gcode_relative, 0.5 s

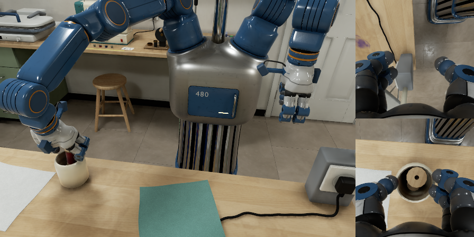R 544 -378 111, -37 0 -93, 0 100 0, 48, tips 0 -37 116, 16 35 117, -15 34 117. L 449 181 246, -1 0 -100, -100 0 1, 59, tips 0 42 116, 15 -40 117, -15 -40 117. Camera 1030 -7 569, -82 -12 -55, -15 99 1

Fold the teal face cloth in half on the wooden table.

T1 G91 G1 X0.1 Y0.2 Z18.9 A0.0 B0.0 C0.0 S36.3
T1 M100 (thumb) 0.0 6.2 -1.0
T1 M100 (index) -0.1 -5.2 -0.1
T1 M100 (middle) -0.2 -5.9 -0.3
T2 G91 G1 X5.8 Y-14.6 Z-8.5 A0.0 B0.1 C0.9 S46.9
T2 M100 (thumb) 0.0 -7.5 0.0
T2 M100 (index) 0.0 5.6 -0.5
T2 M100 (middle) 0.0 5.6 -0.5
